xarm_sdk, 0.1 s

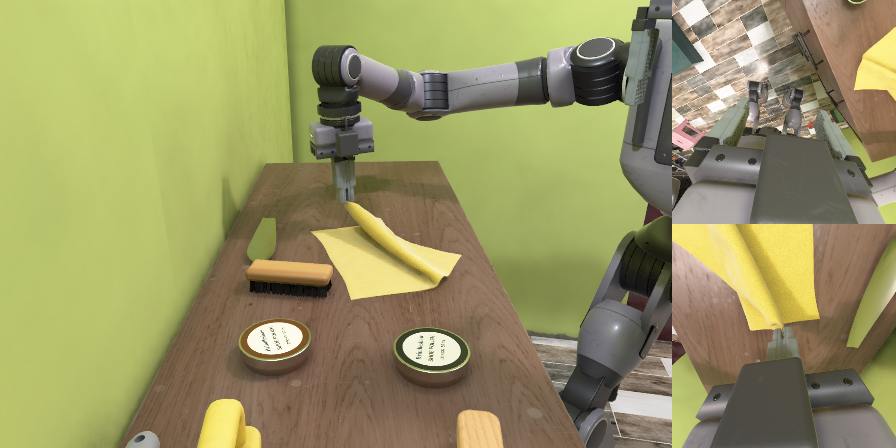R 433 -481 65, -4 2 -100, 88 -48 -5, 3. L 404 -16 271, 0 0 -100, 0 -100 0, 94. Camera 1029 138 373, -63 -68 -39, -73 69 -2
right.set_servo_cartesian([432.6, -481.5, 64.8, -177.4, 0.0, 61.4])
right.set_gripper_position(24)
left.set_servo_cartesian([403.6, -16.0, 271.3, 180.0, 0.0, 0.1])
left.set_gripper_position(850)

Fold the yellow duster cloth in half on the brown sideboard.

right.set_servo_cartesian([451.1, -495.6, 44.4, -174.7, -0.2, 63.3])
right.set_gripper_position(45)
left.set_servo_cartesian([403.5, -15.8, 271.3, 180.0, 0.0, 0.1])
